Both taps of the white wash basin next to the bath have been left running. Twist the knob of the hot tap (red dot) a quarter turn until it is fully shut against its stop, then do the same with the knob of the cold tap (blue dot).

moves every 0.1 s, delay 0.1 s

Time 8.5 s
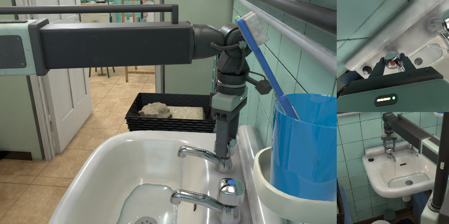C524 R534597416500600500447500415052e510530412

R500500500500511500500
R500500500500507500500
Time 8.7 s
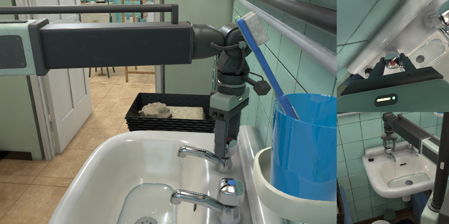C524 R534597416500600500439500421052e510530412

hold
hold
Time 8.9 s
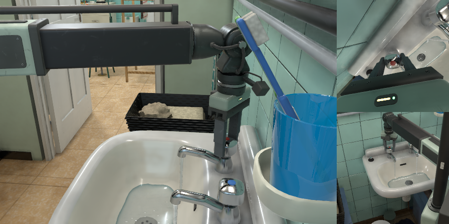C524 R534597416500600500436500423052e510530412

R500500500500506500500
R500500500500512500500
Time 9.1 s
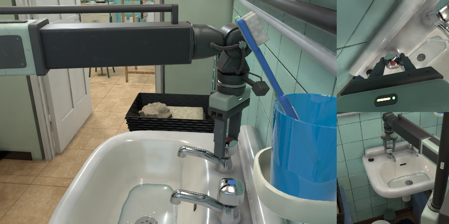C524 R534597416500600500435500424052e510530412

R500500499500516500500
R500500499500518500500
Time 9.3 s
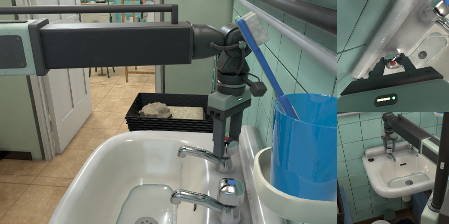C524 R534597416500600500428500431052e510530412

R500500499500518500500
R501500499500518500500
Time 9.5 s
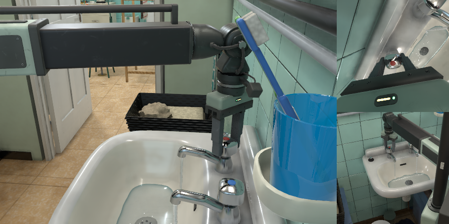C524 R534597416500600500419500442052e509530412

R501500499500518500500
R501500499499519500500
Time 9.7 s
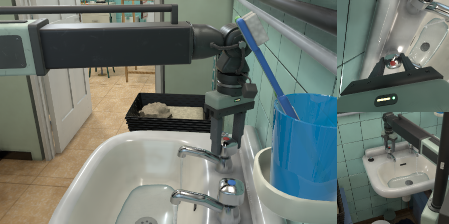C524 R534597416500600501412500453052e509530412

R501500500499519500500
R501500500499518500500
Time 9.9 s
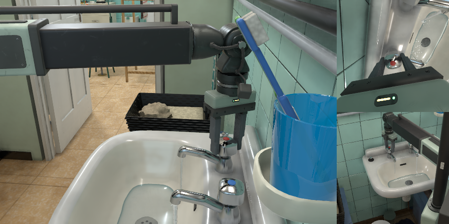C524 R534597416500600500406500466052e509530412

R501500500500517500500
R501500500500517500500
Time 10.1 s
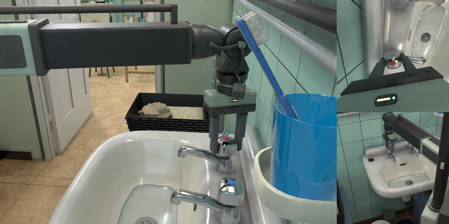C524 R534597416500600500402500479052e509530412

R501500500500516500500
R501500500500514500500
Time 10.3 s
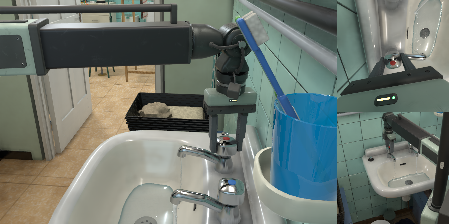C524 R534597416500600500400500492052e509530412

R501500500500512500500
R501500500500510500500
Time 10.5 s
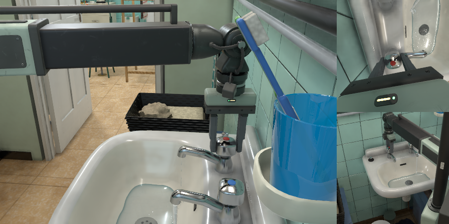C524 R534597416500600500400500501052e509530412

R501500500500508500500
R501500500500507500500
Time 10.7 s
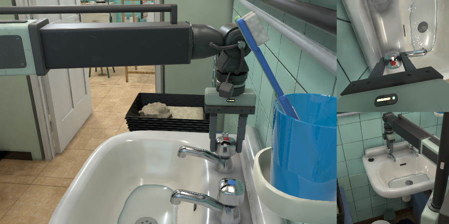C524 R534597416500600500400500508052e509530412

R501500500500507500500
R501500500500507500500
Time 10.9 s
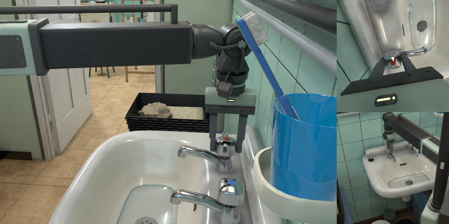C524 R534597416500600500401500512052e509530412

hold
hold
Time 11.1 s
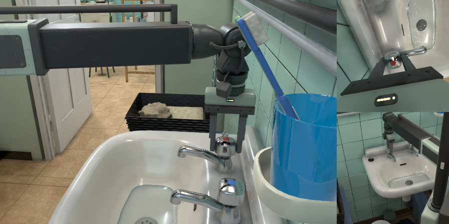C524 R534596416500600500401500514052e509530412

R501501500500503500516
hold
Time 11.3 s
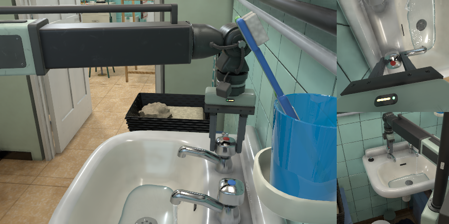C524 R534596416500600500401500514052e509530412

hold
R501500500
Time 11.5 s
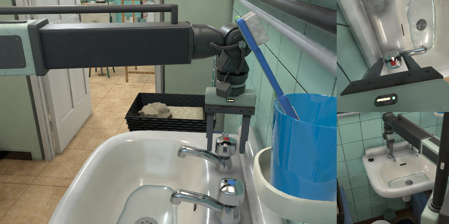C524 R534597416500600500401500515068e510530412

hold
hold
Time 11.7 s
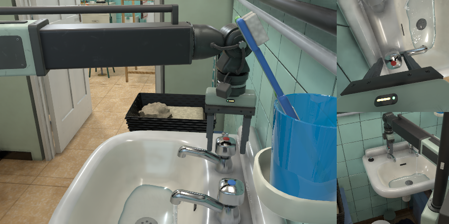C524 R534597416500600500401500516068e510530412

hold
hold
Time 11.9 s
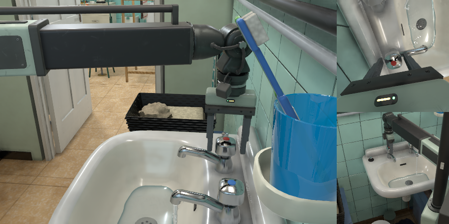C524 R534597416500600500401500517068e510530412

R500495500e499496500
R500488500e500488500
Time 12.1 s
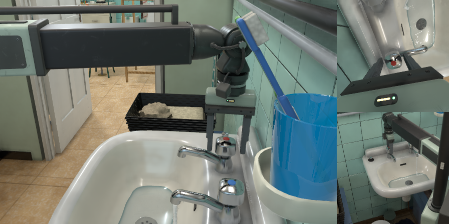C524 R534597416500600500401500517068e510530412

R500480500e499482500
R500477500e499478500
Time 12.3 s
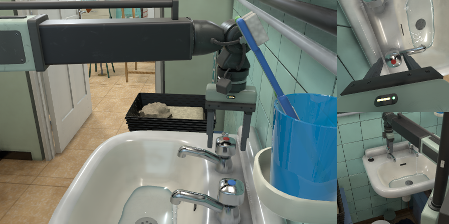C524 R534594416500600500401500517068e510528412

R500478500e499478500
R500484500e499484500
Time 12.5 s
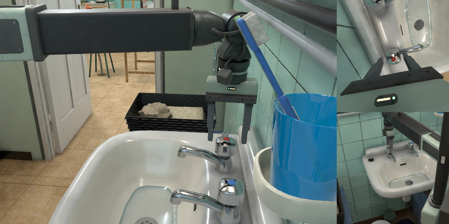C524 R534588416500600500401500517068e510523412

hold
R500499500
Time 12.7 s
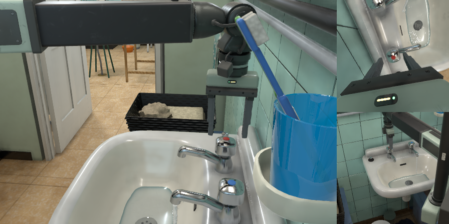C524 R534586416500600500401500517068e510519412

hold
hold
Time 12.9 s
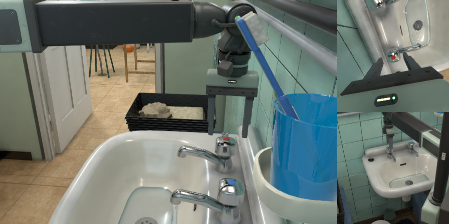C524 R534586416500600500401500517068e510519412

hold
hold
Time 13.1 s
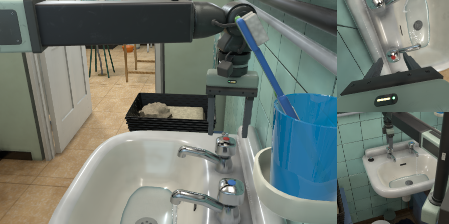C524 R534586416500600500401500517068e510519412

R499499497500497500500
R498499493500493500500
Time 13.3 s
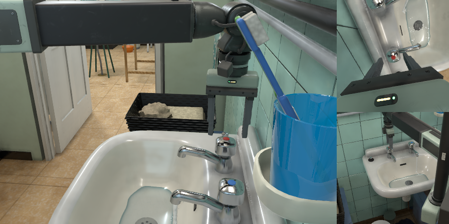C524 R534586416500600500401500516068e510519412

R498500488500488500500
R499500484500485500500
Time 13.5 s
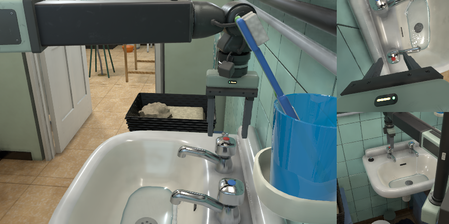C524 R534586414500600500400500509068e509519411

R499500482500483500500
R498499482500482500500
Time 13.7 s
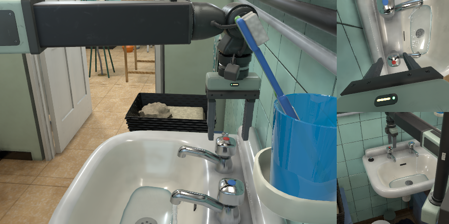C524 R534586410500600500400500497068e509519408

R498499482500481500500
R499500481500481500500
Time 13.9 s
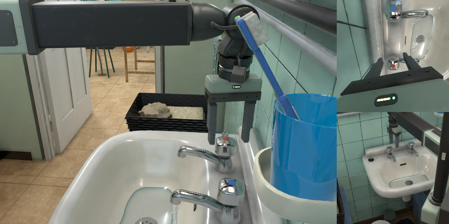C524 R533586406500600500401500483068e508519405

R498500482500482500500
R497500483500482500500
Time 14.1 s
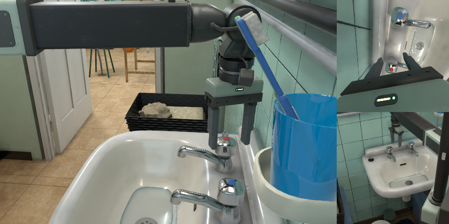C524 R533586402500600500405500469068e508519401

R497500483500482500500
R497500482499481500500
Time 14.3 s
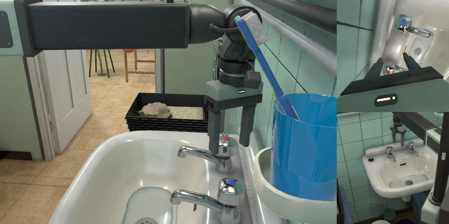C524 R532586398500600501410500457068e508519398

R497500482499481500500
R497499482500482500500
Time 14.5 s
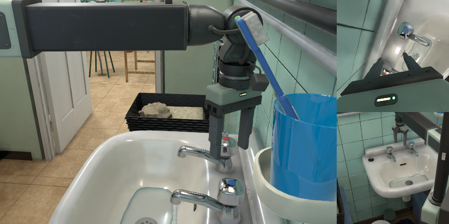C524 R532586395500600500417500444068e507519394

R498500482500482500500
R498500482500481500500
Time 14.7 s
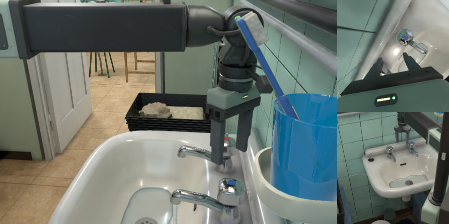C524 R531586391500600500425500433068e506519391

R498500482500482500500
R498499482500482500500
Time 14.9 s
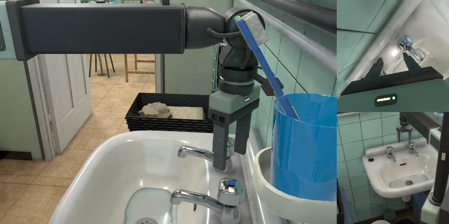C524 R531586387500600500436501423068e506519388

R499499482499482500500
R499500482499482500500
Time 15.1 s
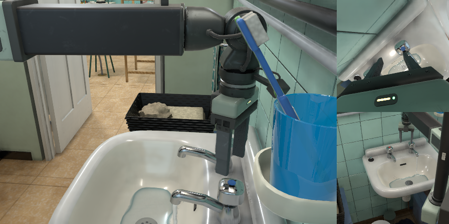C524 R531586383500600501447501415068e505519384

R499500483500482500500
R499500485500483500500
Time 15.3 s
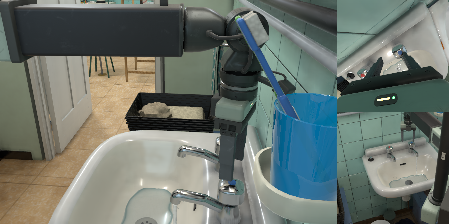C524 R531586379500600500459500409068e505519381

R499499487500486500500
R499499489499489500500
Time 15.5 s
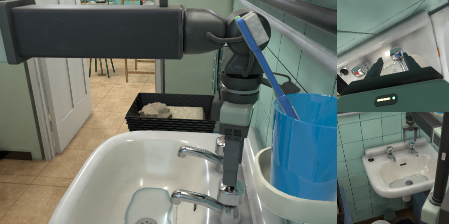C524 R530586376500600500470500404068e505519378

R499500491499491500500
R499500494500494500500
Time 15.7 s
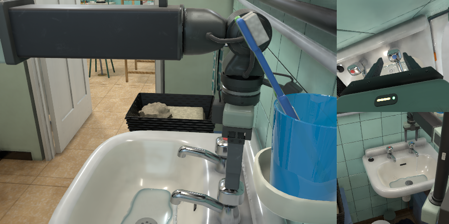C524 R530586374500600500478500402068e505519376

R499500497500497501500
hold
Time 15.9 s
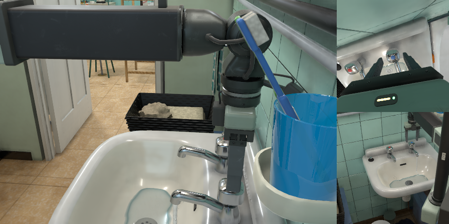C524 R530586372500600500482500402068e505519375

R500500500500500500500
hold
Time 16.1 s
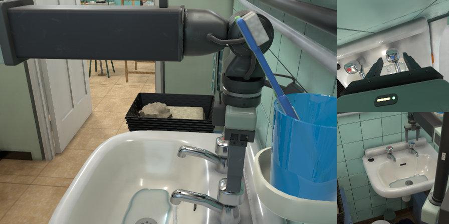C524 R530586372500600500482500402068e505519374

hold
hold
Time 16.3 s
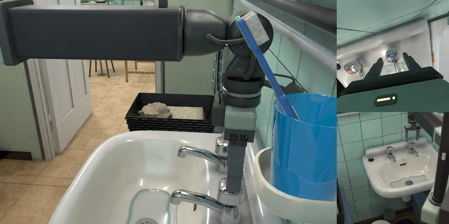C524 R530586372500600500482500402068e505519374

hold
hold
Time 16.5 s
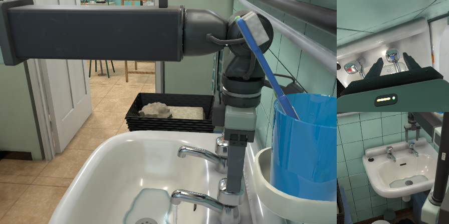C524 R530586372500600500482500402068e505519374

hold
hold
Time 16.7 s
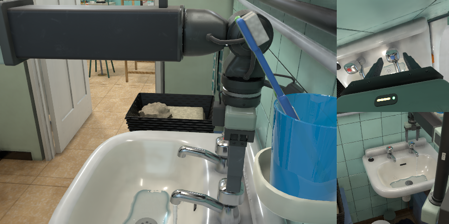C524 R530586372500600500482500402068e505519374

hold
hold
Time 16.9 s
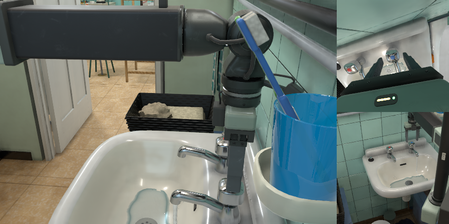C524 R530586372500600500482500402068e505519374

hold
hold
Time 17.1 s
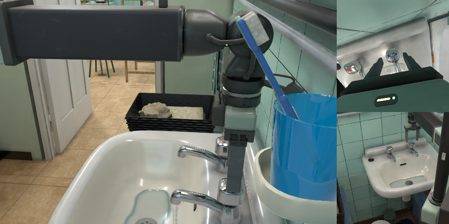C524 R530586372500600500482500402068e505519374

hold
hold
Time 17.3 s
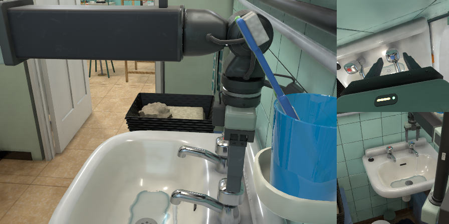C524 R530586372500600500482500402068e505519374

hold
hold
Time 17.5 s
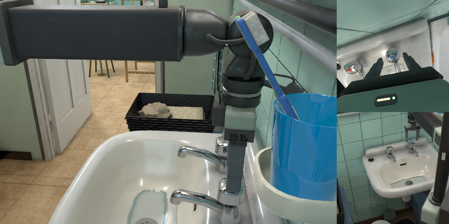C524 R530586372500600500482500402068e505519374

hold
hold
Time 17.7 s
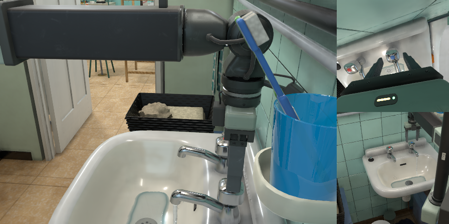C524 R530586372500600500482500402068e505519374

hold
hold
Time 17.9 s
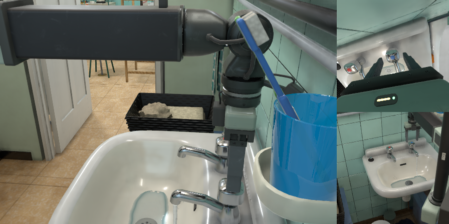C524 R530586372500600500482500402068e505519374

hold
hold
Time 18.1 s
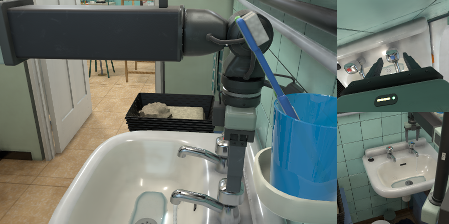C524 R530586372500600500482500402068e505519374

hold
hold
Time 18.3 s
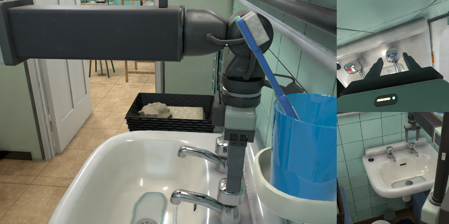C524 R530586372500600500482500402068e505519374

hold
hold
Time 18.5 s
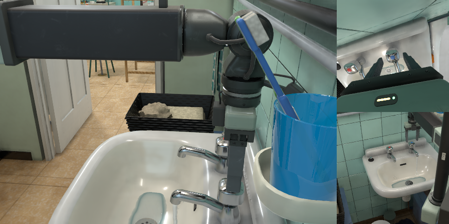C524 R530586372500600500482500402068e505519374

hold
hold
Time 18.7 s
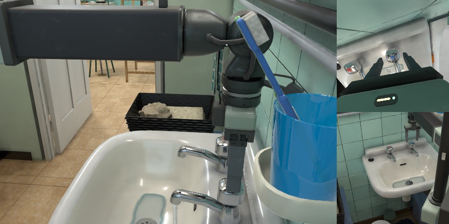C524 R530586372500600500482500402068e505519374

hold
hold
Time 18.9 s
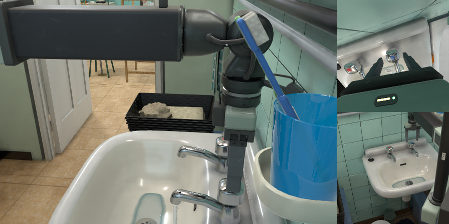C524 R530586372500600500482500402068e505519374

hold
hold
